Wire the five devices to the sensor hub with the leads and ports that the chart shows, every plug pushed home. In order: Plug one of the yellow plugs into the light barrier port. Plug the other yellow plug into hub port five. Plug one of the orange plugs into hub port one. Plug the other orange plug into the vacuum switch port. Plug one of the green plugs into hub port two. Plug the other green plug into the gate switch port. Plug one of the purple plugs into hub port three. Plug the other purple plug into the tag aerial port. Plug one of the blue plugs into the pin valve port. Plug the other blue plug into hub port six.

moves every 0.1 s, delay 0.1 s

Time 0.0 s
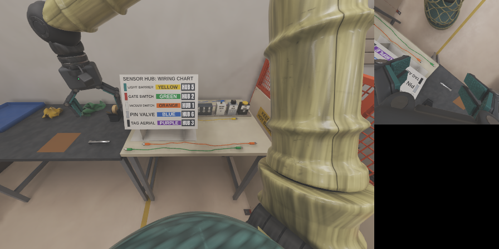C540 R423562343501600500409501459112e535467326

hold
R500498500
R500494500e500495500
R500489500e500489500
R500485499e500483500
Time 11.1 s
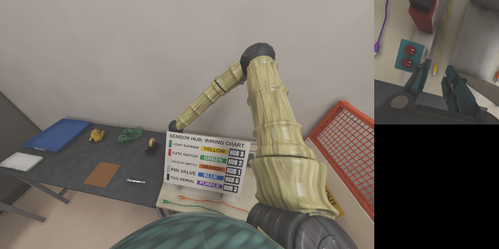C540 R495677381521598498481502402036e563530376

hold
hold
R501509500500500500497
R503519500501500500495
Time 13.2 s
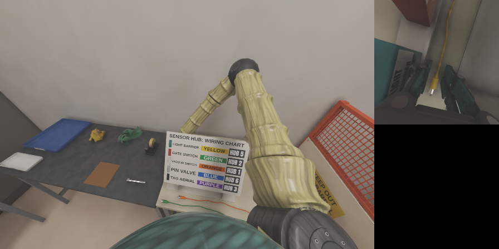C540 R500699380521598500482504402031e557544381

hold
hold
hold
hold
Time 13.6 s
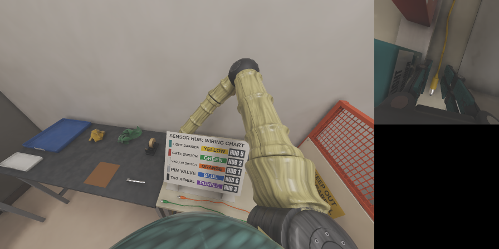C540 R500699380521598500482504402031e557543381

hold
R499500500500500500469
hold
R500500500
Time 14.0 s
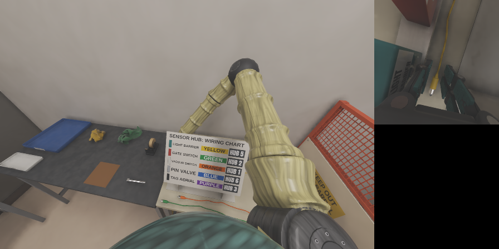C540 R499699380521598500482504402017e556543381

hold
hold
hold
hold
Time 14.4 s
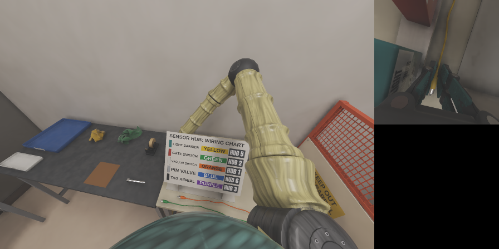C540 R500699380521598500482504402014e557543381

R501493498500506499500
R502487496499512499500
R503484495498519500500e516494497
R503484494498524501500e522495496
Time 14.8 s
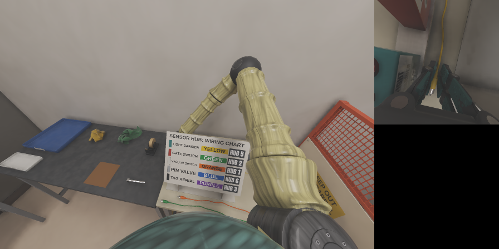C540 R501694379521598496465503406014e560541380

R503488496498527501500e521499497
R502492496498528501500
R500495497498528502500
R500497497498528502500
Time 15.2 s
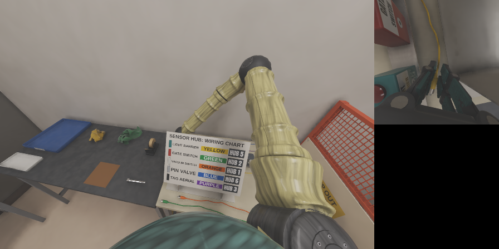C540 R501691377515598486431500428014e568540379

R501497497498528501500e518502497
R501498498499528502500
R500498498499527502500e518502497
R500497498499527502500
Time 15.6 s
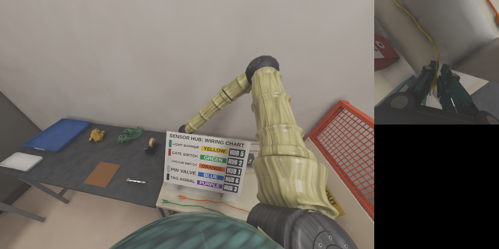C540 R501690376506598480408497462014e575541377

R501497497499527502500
R501497497500527502500e514498495
R500497498500525502500
R500498499500522502500
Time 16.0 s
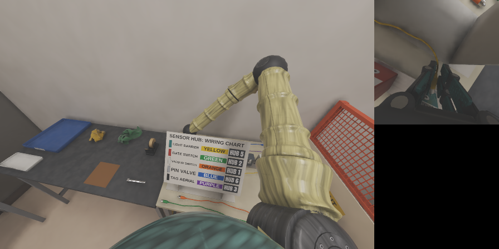C540 R502688375495598479400495501014e580539376

R500498499500516501500
R500499498500510501500
R500499499500505500500
R500500500500502500500
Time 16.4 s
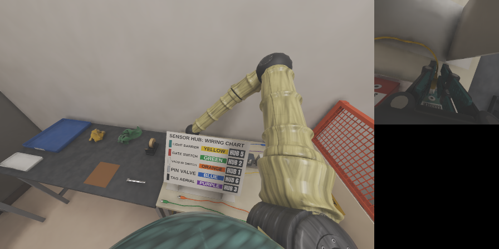C540 R502688375490598480402494518014e582537375

hold
hold
hold
hold
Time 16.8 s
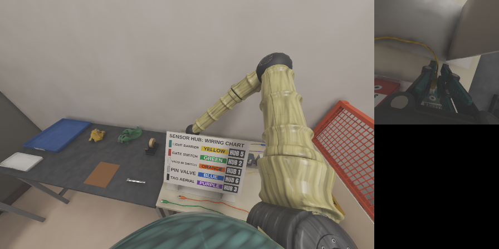C540 R502688375490598480402493519014e581537375

hold
hold
R499499500
R496499501
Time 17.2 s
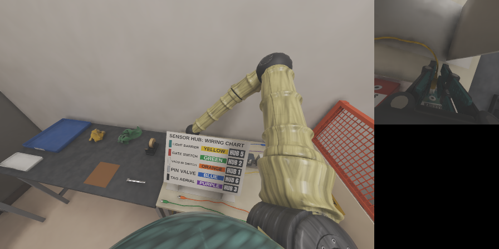C540 R502688375490598480402493518014e581537374

R495499502
R496500503
R498500504
R500500505
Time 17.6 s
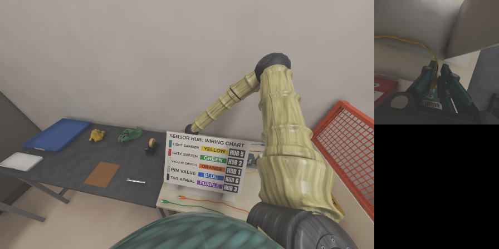C540 R500688377490598480402494518014e580538375

R501500505e505505500
R501499506
R501499507
R502500508
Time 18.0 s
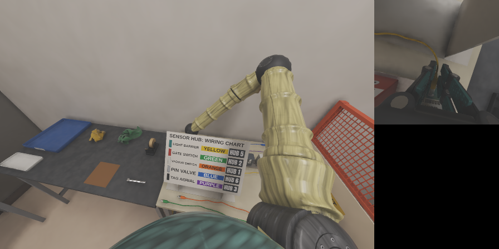C540 R501688378490597479402494518014e582539375

R502500510
R502500511
R502500510
R500500501500500500500
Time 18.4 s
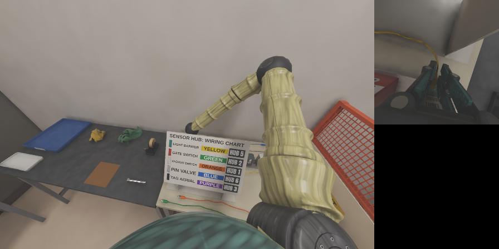C540 R501688380489597479402493518014e583541376

R500500500501501500500
hold
hold
hold
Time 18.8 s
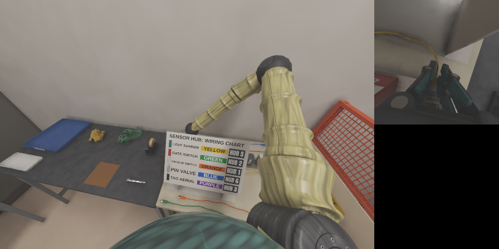C540 R501688379489597479402493518014e583540375

hold
R501499501501500499513
hold
hold
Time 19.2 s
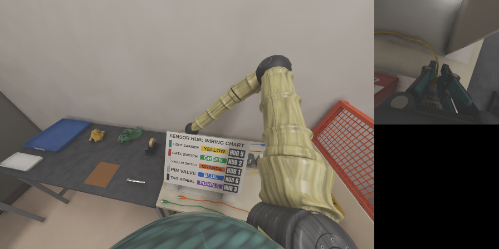C540 R501688379490597480402494518026e582539375

hold
R499499499
R499491499501500499500
R500479500502500499500
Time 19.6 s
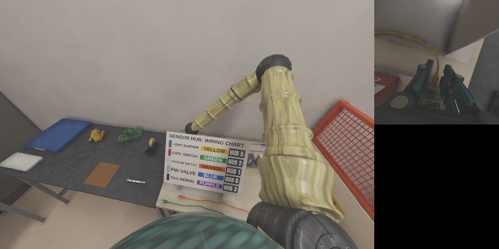C540 R501687379490598480402494518027e581537374

R502464501502501498500e512476488
R507452503501503497504
R517450511501507497500
R525456518501511497507e530475476
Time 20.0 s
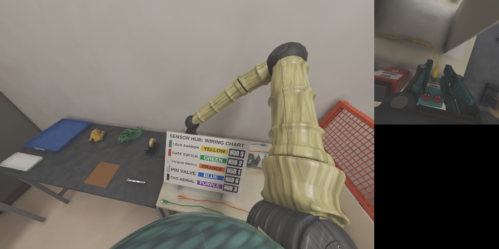C540 R503671381492598483402496521030e586529370

R530467522502513496500e530482478
R532477523502513496500
R526486519501511497500
R517492513501507498500
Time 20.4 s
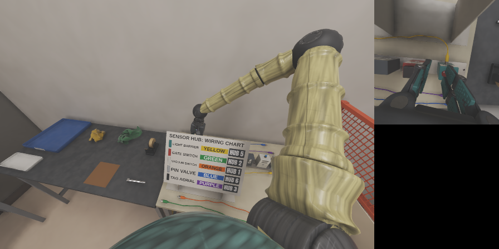C540 R517658391494599487409499540035e600519359

R508496507501504498500
hold
hold
hold
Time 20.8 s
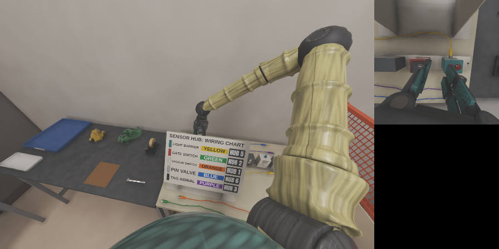C540 R519657392495599488410500544035e601518358

hold
hold
B499500494
B498500483
B498500469
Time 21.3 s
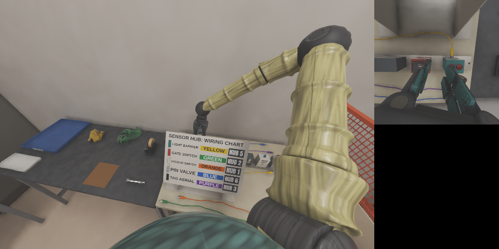C540 R519657392495599488410501543035e601518358

R502499499 B497500456
R502499499 B495500445
R502499499 B494500436
B494500430
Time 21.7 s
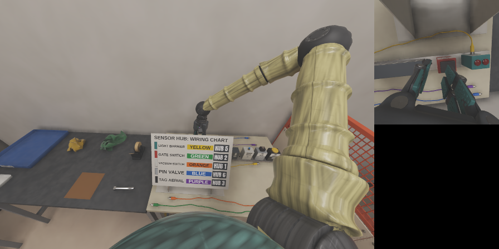C540 R519657392495599488410501544035e601518358

B494500424
R500500499 B494501423
B493501424
B493500428
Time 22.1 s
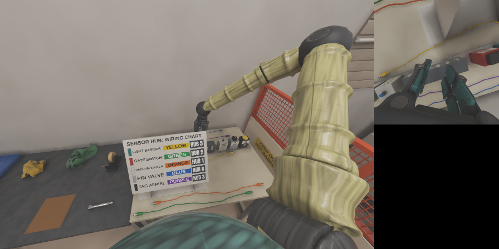C540 R520657392495599488410500544035e601518357

B494500435
B495500444
R497500500 B496500454
B497500466
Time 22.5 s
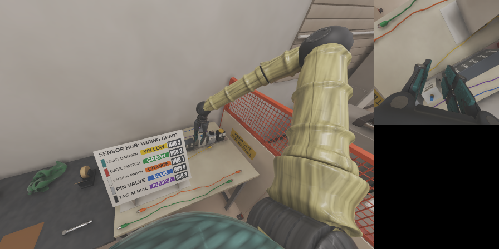C540 R519657392495599488410500544035e601518358

R498500500 B498500480
R498499500
R497499500
R497500501
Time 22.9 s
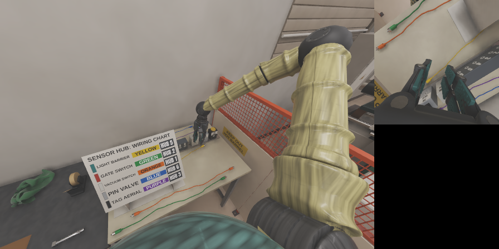C540 R519657392495599488410500543035e600518358

R499500500e501503501
hold
hold
hold
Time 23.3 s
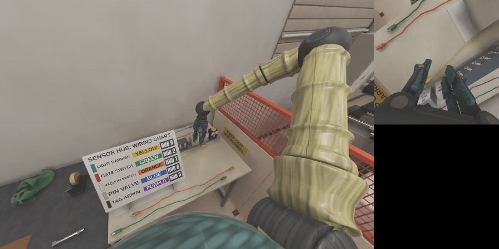C540 R519657392495599488410500543035e601518358

R503506504501505501503
R509514509503511502500
R515523514506518503500e501503501
R518530518508522502500e493500504
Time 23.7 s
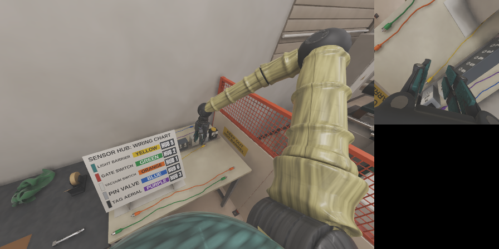C540 R523662396491599494418496557038e601519359

R518534520509523501500e482497508
R515535520509523501500e468496513
R511533517508519501500e461496515
R507528514507514501500e459498515
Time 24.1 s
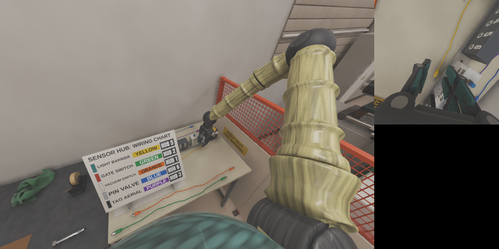C540 R529677404490599509440487579038e591519364

R504521510505509501500
R502515506503505500500
R501507502502502500500
R499501501501501500500
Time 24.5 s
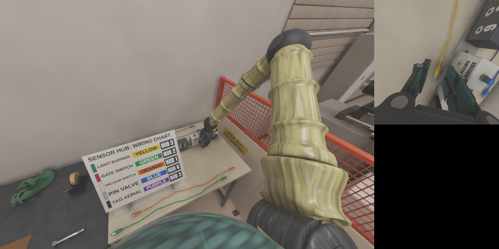C540 R531684407491599514447483583038e580520367

hold
hold
R500500499
hold
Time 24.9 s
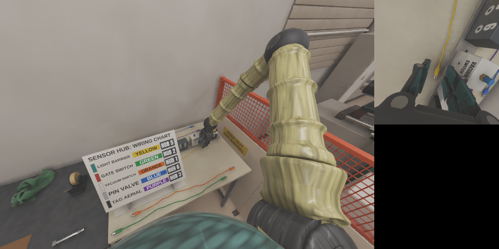C540 R531684408491598515448483583038e580519368

R499504501502500501492
R498512503504500502500e501511505
R498519504505499503486e523527506
R498524506506499504500e542540504
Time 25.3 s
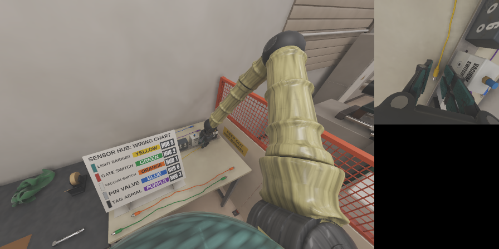C540 R531689409488597519447478582022e583525370

R499523507505500503500e545544502
R499520506e536540501
R497515504e524531501
R497511502e517522500
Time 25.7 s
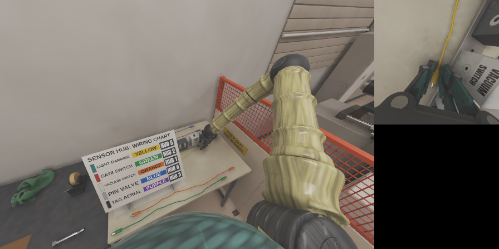C540 R529698411486596523448473581022e595540370

R498506501
hold
R500502500500500501478
hold
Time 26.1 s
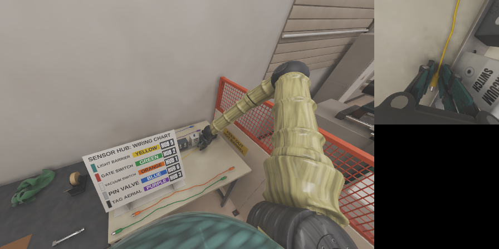C540 R529699411485596523448473581022e597543370

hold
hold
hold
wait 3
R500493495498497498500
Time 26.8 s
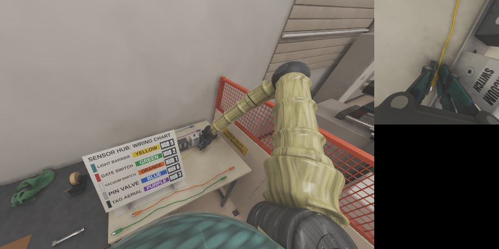C540 R529699411485596523448473581014e598543370

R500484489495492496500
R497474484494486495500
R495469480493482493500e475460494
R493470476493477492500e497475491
